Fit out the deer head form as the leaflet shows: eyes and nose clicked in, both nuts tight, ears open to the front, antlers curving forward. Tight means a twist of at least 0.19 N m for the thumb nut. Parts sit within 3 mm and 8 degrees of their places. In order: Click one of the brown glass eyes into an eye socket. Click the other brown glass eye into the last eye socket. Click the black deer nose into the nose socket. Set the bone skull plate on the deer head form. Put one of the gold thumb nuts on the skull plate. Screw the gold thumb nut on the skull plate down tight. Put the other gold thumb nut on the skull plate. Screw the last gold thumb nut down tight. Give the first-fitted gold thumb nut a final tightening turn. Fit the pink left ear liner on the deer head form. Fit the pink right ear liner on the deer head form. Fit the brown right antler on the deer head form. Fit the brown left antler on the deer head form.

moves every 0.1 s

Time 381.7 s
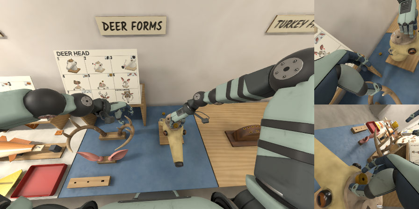C548 R526630325500600500402500482021t521515605i518562605m505536563r492534555e568529291 L466601318524597490462500408041t513487605i520434605m505434605r492466555e390537260 E497548

R498500504
R498500503
R499500502
hold
hold
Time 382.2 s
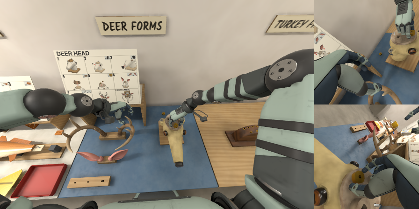C548 R525630327500600500402500482021t521515605i518562605m505536563r492534555e568530292 L466601318524597490462500408041t513487605i520434605m505434605r492466555e390537260 E497548

hold
Rt502513500i501493501
Rt502523497i500486497
Rt502524495i500486496
Rt502529490i500486496
Rt501530488i500486495
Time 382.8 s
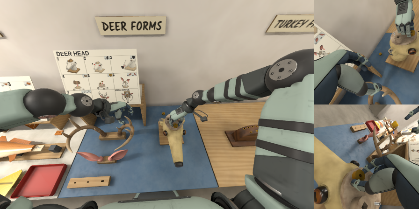C548 R525630327500600500402500482010t523524605i519556605m505536563r492534555e567530292 L466601318524597490462500408041t513487605i520434605m505434605r492466555e390537259 E497548

Rt503529488i500486495
Rt504527489
hold
hold
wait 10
Rt513500498i501510500
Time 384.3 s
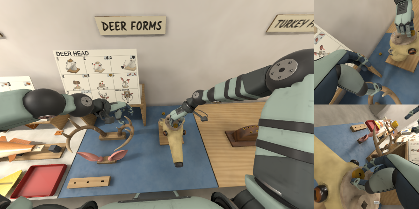C549 R525630327500600500402500482009t525525605i521557605m505536563r492534555e567530291 L466601318524597490462500408041t513487605i520434605m505434605r492466555e390537259 E497548

Ri500509500
Rt513500498i500509500
Rt510501497i500508499
Rt499500500i500503500
Rt494500501i498501500
